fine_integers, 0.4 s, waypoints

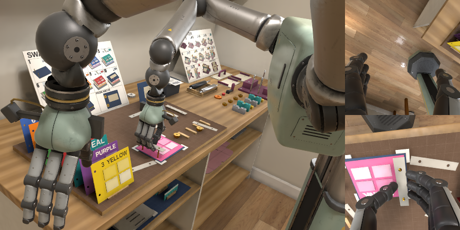R 448 -113 67, -4 0 -100, 47 88 -1, 16, tips 0 -18 145, 23 15 147, 0 16 146, -23 17 146. L 494 404 269, 0 0 -100, 0 -100 0, 126, tips 0 76 145, 23 -74 147, 0 -74 147, -23 -74 147. Base. Camera 307 786 610, 9 -90 -43, -98 -16 14
44850,-11256,6687,-7468,-30135,88,1618,0,-1795,14472,2303,1511,14661,0,1593,14619,-2303,1653,14633,49428,40379,26865,31398,1,-32,12610,0,7574,14486,2303,-7409,14653,0,-7409,14653,-2303,-7409,14653,0,0,0

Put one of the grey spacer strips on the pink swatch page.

44863,-11273,6527,-7544,-30308,213,171,0,-1247,14298,2303,1252,14586,0,1349,14554,-2303,1378,14545,49431,40376,26862,31407,1,-15,12610,0,7575,14486,2303,-7410,14652,0,-7410,14652,-2303,-7410,14652,-4,3,5
